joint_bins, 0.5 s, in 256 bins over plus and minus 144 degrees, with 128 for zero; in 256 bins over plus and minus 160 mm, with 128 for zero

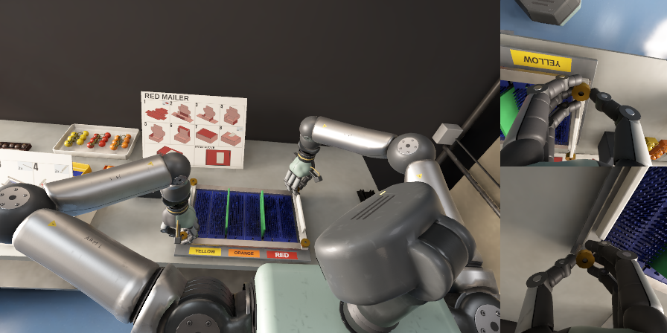R joints 113 2 -130 65 -65 40 32, 628 -66 44, -7 0 -100, -51 86 3, 24, tips 0 -19 145, 23 11 146, 0 22 148, -23 12 146. L joints 132 67 -130 132 -79 9 64, 399 337 45, 4 0 -100, -6 100 0, 22, tips 0 17 144, 23 -11 143, 0 -23 147, -23 -10 144. Torso joints 671. Base. Camera -83 214 806, 73 -9 -68, -2 -99 11

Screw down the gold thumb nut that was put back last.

128 128 128 128 128 128 128 18 128 128 128 128 128 128 128 128 128 128 128 128 129 127 127 128 129 128 76 14 128 131 132 128 127 130 128 130 128 128 127 129 128 128 128 128
